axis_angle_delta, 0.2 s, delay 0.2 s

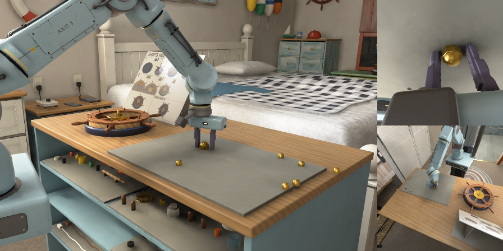R 634 40 23, -1 0 -100, 57 -82 -1, 35. Base. Camera 95 -767 332, 51 82 -25, 85 -53 1

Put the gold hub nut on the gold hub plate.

position: 0.0 0.0 0.0; rotation: 0.00 -0.08 -1.00 0.5; gripper: 0.0
base: 0.0 0.0 0.0
